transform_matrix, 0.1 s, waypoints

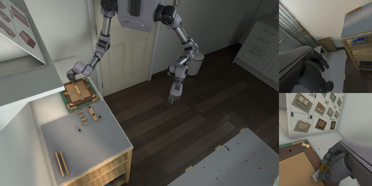R 379 -444 63, 0 -3 -100, -26 -97 2, 17, tips 15 31 125, 22 63 125, 5 64 125, -12 42 56, -28 40 52. L 403 401 202, 1 -1 -100, -100 1 -1, 34, tips 15 -23 124, 23 -71 125, 5 -71 125, -11 -40 66, -27 -38 60. Base. Camera 1276 364 1142, -66 -15 -73, -30 95 8
right matrix: 0.966 -0.258 0.002 0.379 -0.258 -0.966 -0.025 -0.444 0.009 0.024 -1.000 0.063; gripper: 0.017; thumb: 0.015 0.031 0.125; index: 0.022 0.063 0.125; middle: 0.005 0.064 0.125; ring: -0.012 0.042 0.056; little: -0.028 0.040 0.052
left matrix: -0.006 -1.000 0.007 0.403 -1.000 0.006 -0.006 0.401 0.006 -0.007 -1.000 0.202; gripper: 0.034; thumb: 0.015 -0.023 0.124; index: 0.023 -0.071 0.125; middle: 0.005 -0.071 0.125; ring: -0.011 -0.040 0.066; little: -0.027 -0.038 0.060
base: 0.000 0.000 0.000

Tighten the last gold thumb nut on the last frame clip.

right matrix: 0.999 -0.043 0.002 0.377 -0.043 -0.999 -0.034 -0.444 0.003 0.034 -0.999 0.064; gripper: 0.003; thumb: 0.016 0.032 0.125; middle: 0.005 0.063 0.125; little: -0.027 0.038 0.053
left matrix: -0.020 -1.000 0.011 0.402 -1.000 0.020 -0.003 0.401 0.003 -0.011 -1.000 0.202; middle: 0.005 -0.071 0.124; little: -0.027 -0.038 0.059
